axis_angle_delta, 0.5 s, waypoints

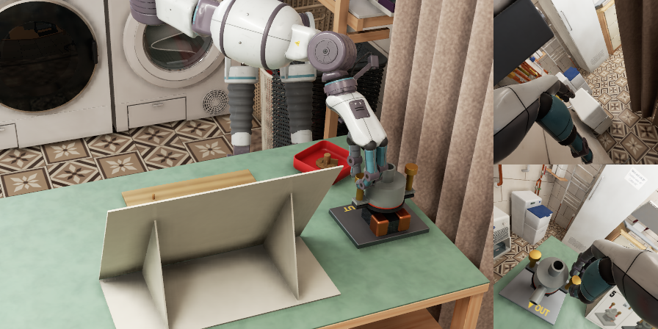R 878 44 139, -1 1 -100, 95 30 0, 16, tips 21 41 152, 34 77 154, 9 78 154. L 572 775 199, 0 0 -100, -100 0 0, 119, tips 21 13 152, 30 -130 154, 6 -130 154. Camera 2231 -368 1035, -84 11 -53, 12 99 2

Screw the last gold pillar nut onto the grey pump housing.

right position: 0.2 0.3 0.1; rotation: -0.01 0.00 -1.00 53.7; gripper: 0.2; thumb: 0.3 2.2 -0.8; index: -0.2 -1.2 -0.4; middle: -0.1 -1.2 -0.5
left position: 0.0 0.0 0.0
